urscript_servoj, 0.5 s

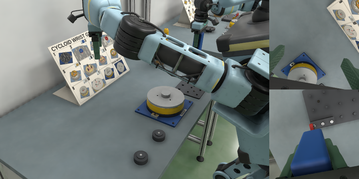R joints 131 73 -102 121 -82 93 48, 398 -356 192, 0 -1 -100, 1 100 -1, 42. L joints 132 19 -101 54 -72 99 71, 619 188 302, 0 0 -100, 60 -80 0, 110. Torso joints 454. Base. Camera 12 855 688, 46 -70 -54, -84 -54 0
servoj([2.2829, 1.2684, -1.7817, 2.1073, -1.4241, 1.6286, 0.8411]) # right
rq_move(158) # right
servoj([2.3002, 0.3366, -1.7558, 0.9368, -1.2525, 1.7250, 1.2350]) # left
rq_move(1) # left
set_torso([0.454])
set_base([0.000, 0.000, 0.0000])

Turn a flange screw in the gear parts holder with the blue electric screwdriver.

servoj([2.2940, 1.2636, -1.7688, 2.0987, -1.4089, 1.6469, 0.8400]) # right
rq_move(181) # right
servoj([2.2997, 0.3377, -1.7559, 0.9385, -1.2525, 1.7244, 1.2355]) # left
set_base([0.000, 0.000, 0.0002])
